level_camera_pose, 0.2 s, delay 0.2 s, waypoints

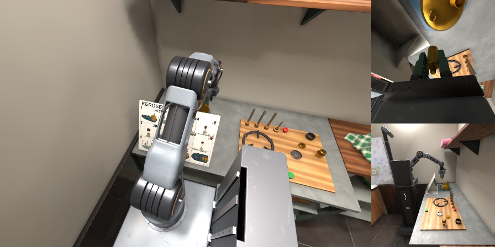R 117 586 619, 1 100 0, 59 -1 81, 24. Base. Head -75 52. Camera 835, 0 79 61, 100 0 0
R529646405501600500559499581024 B500500500 E500500

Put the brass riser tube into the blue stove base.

R530646405500600500559500581019 B514501507 E505501
